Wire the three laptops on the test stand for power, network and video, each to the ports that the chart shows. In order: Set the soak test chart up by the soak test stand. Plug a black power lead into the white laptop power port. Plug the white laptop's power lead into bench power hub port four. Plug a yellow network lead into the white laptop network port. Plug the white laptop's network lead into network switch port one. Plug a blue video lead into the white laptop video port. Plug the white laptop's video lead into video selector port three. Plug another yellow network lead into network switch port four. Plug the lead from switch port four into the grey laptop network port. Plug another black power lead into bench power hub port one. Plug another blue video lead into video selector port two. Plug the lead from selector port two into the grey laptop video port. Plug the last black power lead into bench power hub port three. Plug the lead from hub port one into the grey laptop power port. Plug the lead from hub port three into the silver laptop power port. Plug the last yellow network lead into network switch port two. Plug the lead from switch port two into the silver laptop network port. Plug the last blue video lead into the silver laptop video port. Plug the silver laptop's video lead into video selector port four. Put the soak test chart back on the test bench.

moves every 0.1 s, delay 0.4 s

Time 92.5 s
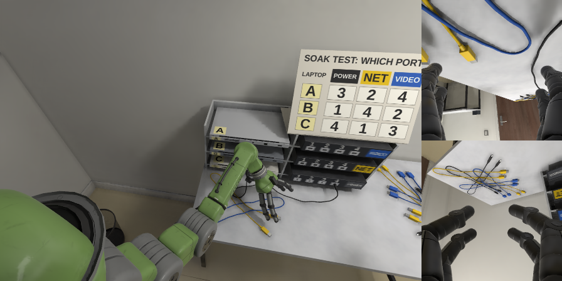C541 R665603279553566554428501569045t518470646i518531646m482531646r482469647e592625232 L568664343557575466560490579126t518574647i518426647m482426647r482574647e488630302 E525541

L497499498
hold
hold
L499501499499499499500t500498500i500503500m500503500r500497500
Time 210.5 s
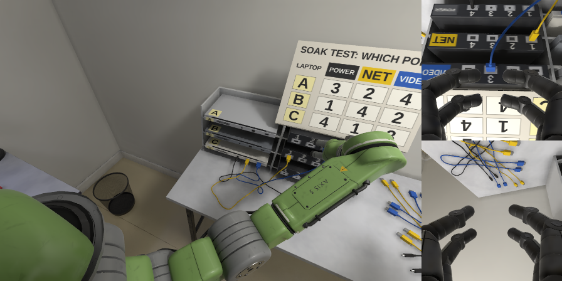C541 R665598279553566554428501569045t518470646i518531646m482531646r482469647e591619232 L596604353532567568410499543024t519520630i518479630m482480630r482520631e511597282 E525541

Rt500478496i500524496m500524496r500476496
Rt500490497i500511497m500511497r500489497
hold
hold
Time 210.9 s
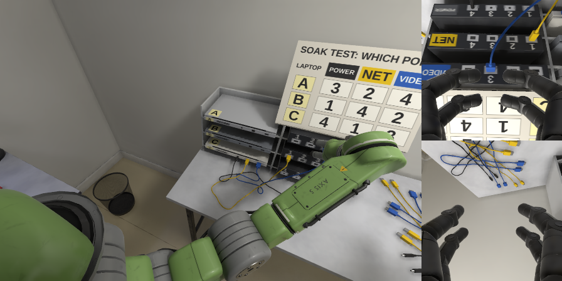C541 R665598279553566554428501569086t518449651i518550650m482550650r482450650e591619232 L596604353532567567410499543024t519520630i518479630m482480630r482520631e511597282 E525541

B501499500
B505492500
B512479500
B518467500
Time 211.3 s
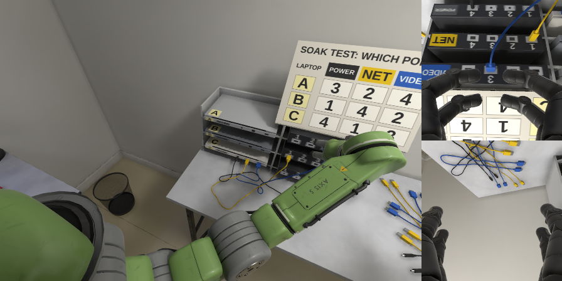C541 R665598279553566554428501569126t518426647i518573647m482573647r482427647e591619232 L596604353532567567410499543024t519520630i518479630m482480630r482520631e511597282 E525541

B522462499
B520465499
B514475500
B506489500
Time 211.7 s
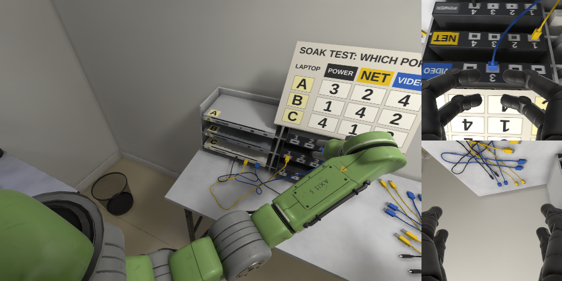C541 R666596279553566554428501570126t518426647i518574647m482574647r482426647e594619232 L597603353532566567410500543024t519520630i518479630m482480630r482520631e515596282 E525541

hold
hold
hold
hold
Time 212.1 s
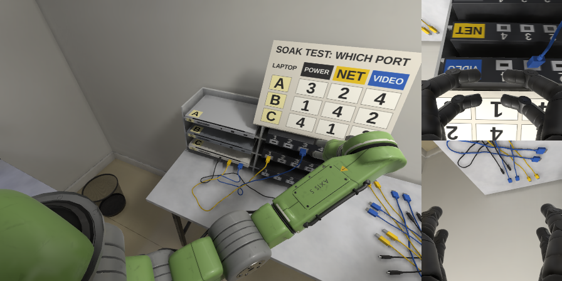C541 R665599279552567554428500569126t518426647i518574647m482574647r482426647e589619232 L595605353531567567410499543024t519520630i518479630m482480630r482520631e510596282 E525541

hold
hold
hold
hold
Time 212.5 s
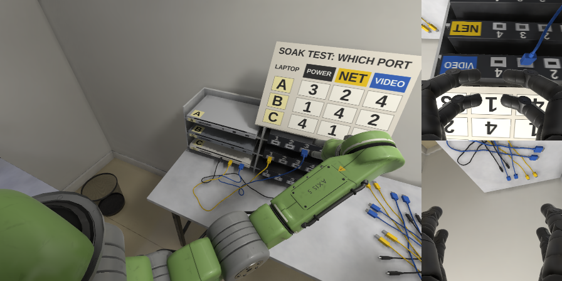C541 R665596279553565554428502569126t518426647i518574647m482574647r482426647e593619232 L596603353532566568410500543024t519520630i518479630m482480630r482520631e513597282 E525541

hold
R498503501500499500500t500503500i500497500m500497500r500503500 L489499502500499500500
R499509504499497501500t500509500i500491500m500491500r500509500 L479499504499497500500
R496515507498494502500t500511500i500488500m500488500r500511500 L462498508499495501500
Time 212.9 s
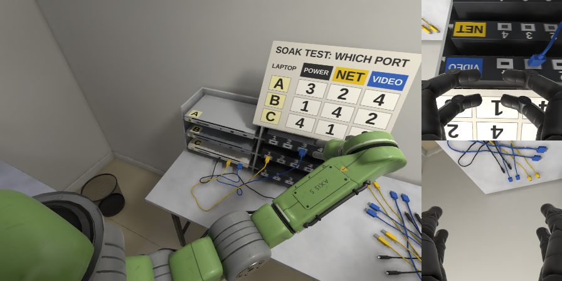C541 R665598279552566554428501569126t518426647i518574647m482574647r482426647e590619232 L596604353531567567410499543024t519520630i518479630m482480630r482520631e510596282 E525541

R493520509498492502500t500510499i500489499m500489499r500510499 L448497510499494501500
R491524511498491502500t500507499i500489499m500489499r500510499 L438497511498493501500
R491525512498491501500t500506500i500489500m500488500r500511500e497505500 L434496511497492501500e472513501
R492525512498490502500t500506500i500487500m500487500r500512500 L434496512497491501500
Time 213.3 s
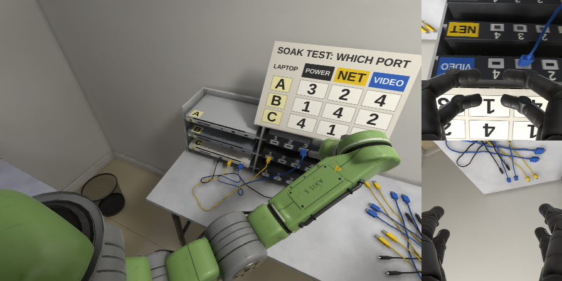C541 R665599279552566554427501569126t518428647i518571647m482571647r482429647e591620232 L593604354531567568409500542024t519520630i518479630m482480630r482520631e509598282 E525541

R493526512497490502500t500506500i500487497m500487496r500512499 L435497513498491501500
R493526512497491501500t500508500i500488492m500488491r500512494 L435497513498491501500
R493526512497491501500t500508500i500487485m500487485r500512488 L433497513497491501500
R493526512497490502500t500509498i500489488m500488489r500512486 L433496513497491501500
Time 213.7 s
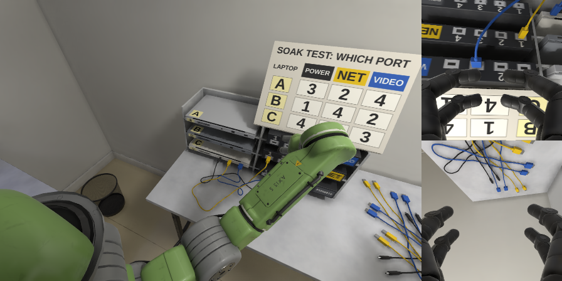C541 R662609285542570558419501558096t518442647i518554646m482554646r482445647e588623232 L567603358524569569405500533024t519520630i518479630m482480630r482520631e497603282 E525541

R493525512497490502500t500509493i500489492m500489493r500511490 L434497514498491502500
R493526512497490501500t500509490i500491498m500491498r500510495 L435498513498491502500
R494527512497491501500t500512487i500496500r500508499 L434497513497491501500
R493527512497491501500t500511491i500496500 L433497513497491500500
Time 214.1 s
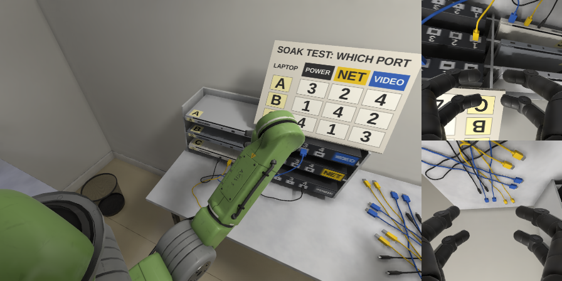C541 R659621290532573560411501546069t518452647i518536638m482536637r482462641e586626232 L540601364515571569402501521024t519520630i518479630m482480630r482520631e484606281 E525541

R492526513497490501500t500509495i500498500 L432497513498491501500
R492525513497490501500t500506499 L432497512498491501500
R493525512497491501500t500502501 L432497510497491501500
R493525511497491500500t500503500 L433498510497491500500
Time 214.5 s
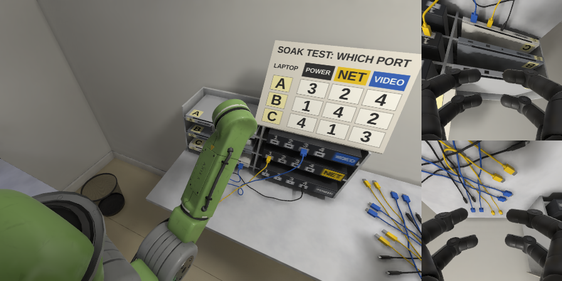C541 R657633295521577560405501532044t518465636i518525631m482524631r482475631e586628234 L512600370506574567400500509024t519520630i518479630m482480630r482520631e475608282 E525541

R492526511497491500500 L434498511498491500500
R493524510497491500500t500502499 L436498511498492500500
R494521510497492500500 L441497510498493501500
R494516508498494500500 L455498508499494501500
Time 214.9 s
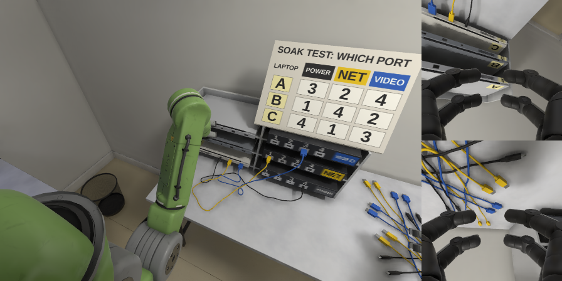C541 R654644301511580559402500518033t518474631i518523631m482523631r482477631e586630235 L483599375498576565400500497024t519520630i518479630m482480630r482520631e468609284 E525541

R495511505499496500500 L471499505500496500500
R497505501 L486499502
R499501499500499500500 L495499500500499501500
hold
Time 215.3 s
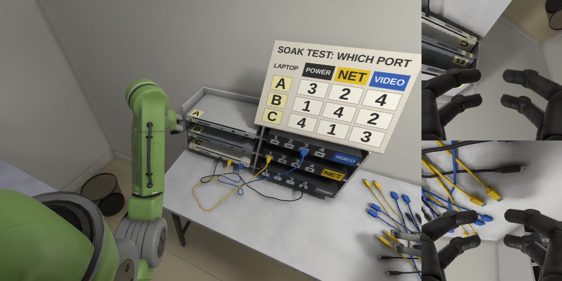C541 R651655306503583556400500505030t518477631i518523631m482523631r482477631e586632237 L457599380491578562401500486024t519520630i518479630m482480630r482520631e460607288 E525541

hold
hold
hold
L500499499
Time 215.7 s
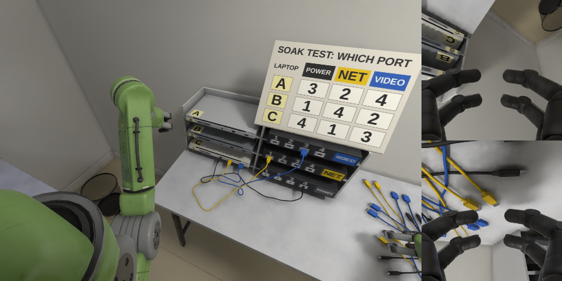C541 R650658307501583555400500501030t518477631i518523631m482523631r482477631e586632238 L449599381489579561402500482024t519520630i518479630m482480630r482520631e458606290 E525541

R500499499 L501499499
hold
hold
hold
R500503503504500500500
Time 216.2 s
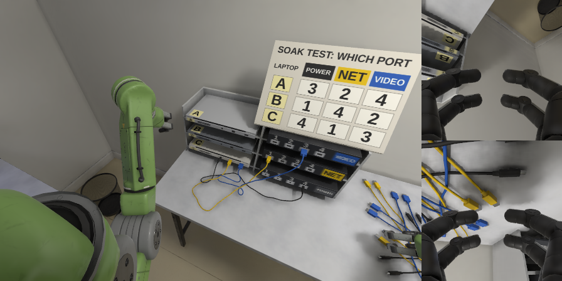C541 R650658307500583555400500501030t518477631i518523631m482523631r482477631e586632238 L449599381489579561402499482024t519520630i518479630m482480630r482520631e458606290 E525541

R500507506508500500500
R501512508513500499500
R502515509518500499500
R502517510518500499500
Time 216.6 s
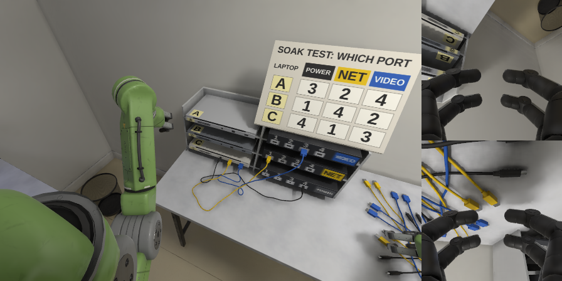C541 R650658307500583556400500501030t518477631i518523631m482523631r482477631e586632238 L449599382488579561402499482024t519520630i518479630m482480630r482520631e458606290 E525541

R501516509515500499500
R501515505510500499500
R500513502
R499510501
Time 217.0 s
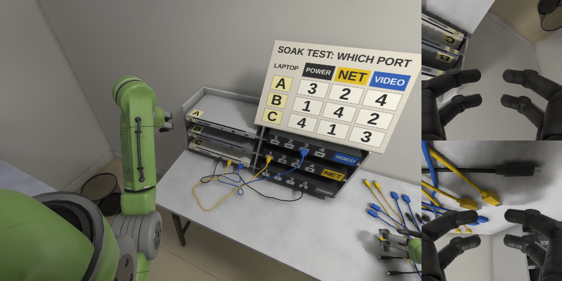C541 R651663311500573569400500500030t518477631i518523631m482523631r482477631e584636235 L449599381489579561402499482024t519520630i518479630m482480630r482520631e458606290 E525541

R499506500
R499504500
R499503500
hold
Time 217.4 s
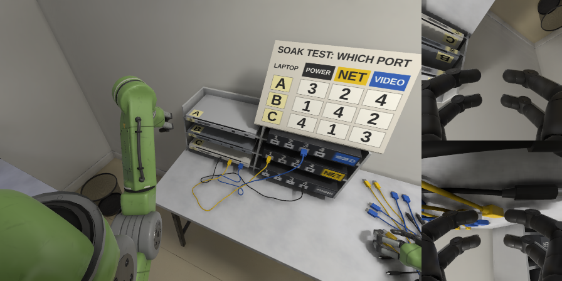C541 R651669314501562579400501500030t518477631i518523631m482523631r482477631e581639233 L449599382489579561402499482024t519520630i518479630m482480630r482520631e458606290 E525541

hold
hold
hold
R499502500t500505500i500496501m500495500r500505500
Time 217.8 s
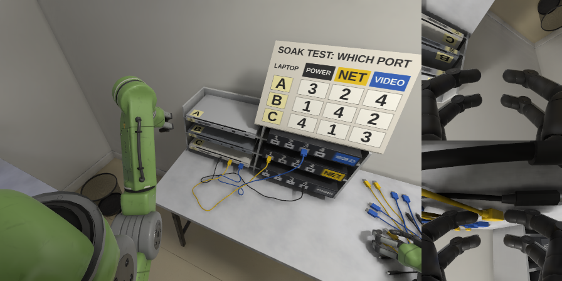C541 R652671315501561579400501500030t518477631i518523630m482523631r482477631e582640233 L449599382489579561402499482024t519520630i518479630m482480630r482520631e458606290 E525541

R498502500
Ri500496501m500495500r500505500
R499502500t500503500i500495501m500495500r500505500
Rm500495500r500505499
R500502500t500503500i500495500m500495500r500505499
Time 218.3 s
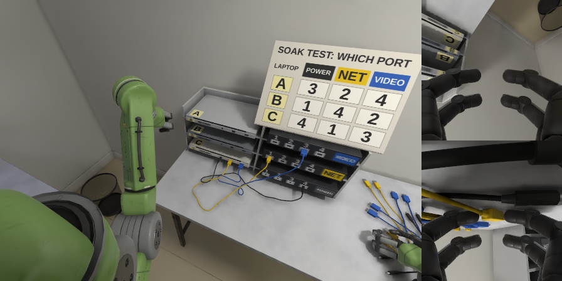C541 R652671315501561579400501500026t518479631i518521630m482520631r482480631e581640233 L449599382489579561402499482024t519520630i518479630m482480630r482520631e458606290 E525541

Rt500503500i500495500m500495500r500505500
Rt500504500i500498500m500495500r500505500
Rt500498500i500501500m500495500r500505500
Rm500495500r500505500
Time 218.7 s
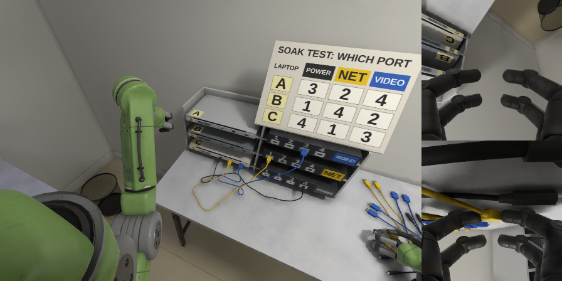C541 R651671315501561579400501500019t518483631i518518630m482514631r482485631e581640233 L449599382489579561402499482024t519520630i518479630m482480630r482520631e458606290 E525541

Rm500495500r500505500
Rt500503499i500497499m500497498r500503498
Rt500509497i500489495m500490493r500510493
R499501499t500514493i500482490m500483487r500516487
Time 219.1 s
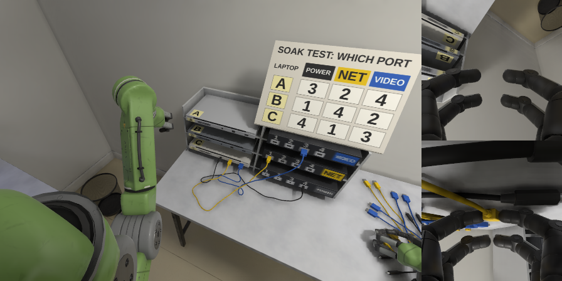C541 R651671315501561579400501500015t518484630i518516630m482509631r482491630e581640233 L449599382489579561402499482024t519520630i518479630m482480630r482520631e458606290 E525541

R499498499t500512493i500481489m500482487r500517487
R499495499t500511494i500480489r500517488
R500490500t500510495i500482490m500485490r500515490
R500486500t500506498i500488494m500490495r500510495
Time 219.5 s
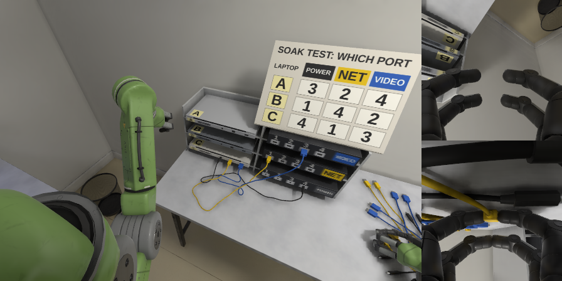C541 R651671315501561579400501500012t518486629i518514629m482506630r482494630e581640233 L449599382489579561402499482024t519520630i518479630m482480630r482520631e458606290 E525541

R499484500t500504498i500491495m500492496r500508496
R499486500
R499492499t500505498r500508496
R500496499
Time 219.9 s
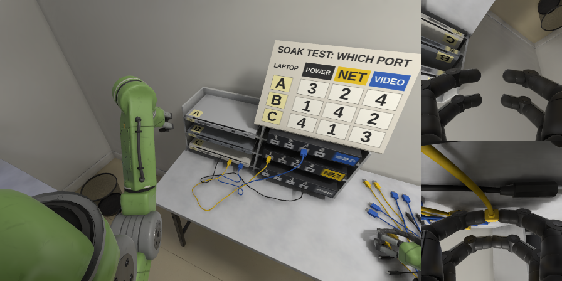C541 R651668315501562579400501500010t518488629i518514630m482505629r482495629e581640233 L449598382488579561402499482024t519520630i518479630m482480630r482520631e458606290 E525541

hold
hold
hold
hold
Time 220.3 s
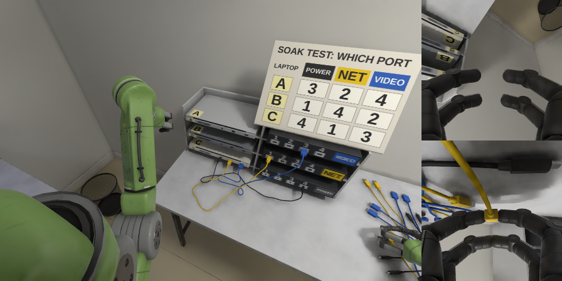C541 R651664315501562579400501500010t518487630i518514630m482505630r482494629e582639233 L449599382489579561402499482024t519520630i518479630m482480630r482520631e458606290 E525541

hold
R494495503
R488489506500501500500
R481480513500502500500
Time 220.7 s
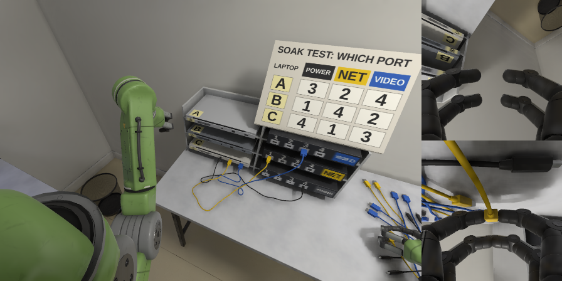C541 R651664315501561579400501500010t518487630i518514630m482505630r482494629e582639233 L449598382488579561402499482024t519520630i518479630m482480630r482520631e458606290 E525541

R475474518500503500500
R469469522500503500500
R465468523500503501500
R464466524500503501500
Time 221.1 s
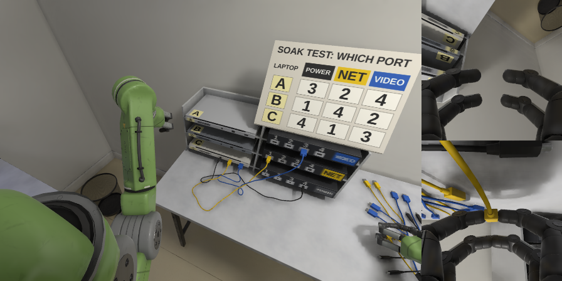C541 R649662317501561579400501501010t518487630i518513630m482505630r482494629e580639233 L449598382488579561402499482024t519520630i518479630m482480630r482520631e458606290 E525541

R464465525500503500500
R465465524500503500500
R465467522500503500500
R465471518500504500500
